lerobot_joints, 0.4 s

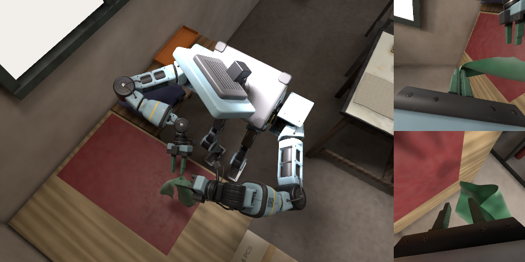R joints 123 41 -107 140 14 -69 -58, 488 -61 169, 80 41 -43, -22 88 43, 41. L joints 116 28 -49 87 104 -68 -107, 578 30 427, 22 -87 -43, -10 42 -90, 2. Torso joints 384. Base. Camera 751 224 1364, -36 -24 -90, -55 83 0
{"right_j1.pos": 123.0, "right_j2.pos": 40.7, "right_j3.pos": -107.3, "right_j4.pos": 139.5, "right_j5.pos": 13.9, "right_j6.pos": -69.0, "right_j7.pos": -57.8, "right_grip.pos": 37, "left_j1.pos": 116.4, "left_j2.pos": 28.4, "left_j3.pos": -48.7, "left_j4.pos": 86.7, "left_j5.pos": 104.1, "left_j6.pos": -68.1, "left_j7.pos": -106.9, "left_grip.pos": 2, "t1.pos": 383.6, "forward.pos": 0.0, "left.pos": 0.0, "turn_left.pos": 0.0}

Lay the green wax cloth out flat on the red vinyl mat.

{"right_j1.pos": 124.0, "right_j2.pos": 40.3, "right_j3.pos": -111.0, "right_j4.pos": 137.2, "right_j5.pos": 6.5, "right_j6.pos": -59.7, "right_j7.pos": -66.7, "right_grip.pos": 37, "left_j1.pos": 116.6, "left_j2.pos": 25.1, "left_j3.pos": -46.0, "left_j4.pos": 78.2, "left_j5.pos": 110.8, "left_j6.pos": -75.0, "left_j7.pos": -118.0, "left_grip.pos": 1, "t1.pos": 383.6, "forward.pos": -0.1, "left.pos": 0.1, "turn_left.pos": 0.0}
